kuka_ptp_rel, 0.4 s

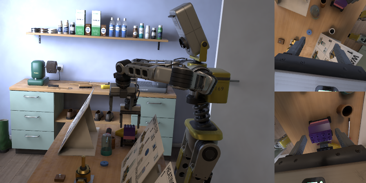R joints 88 16 -107 100 -95 73 -3, 382 -11 122, -1 1 -100, 100 -3 -1, 84. L joints 113 57 -107 104 -69 78 -37, 439 217 292, 3 -24 -97, -99 -14 0, 84. Torso joints 476. Base. Camera 461 1596 706, -7 -97 -23, -100 6 6

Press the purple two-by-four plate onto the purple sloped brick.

R: PTP_REL {A1 5.16, A2 1.25, A3 4.34, A4 2.70, A5 5.60, A6 4.81, A7 0.08}
R: GRIP(96.9)
L: PTP_REL {A1 0.38, A2 -0.10, A3 0.44, A4 -0.30, A5 0.42, A6 0.74, A7 0.00}
SET_torso({t1 -5.3})
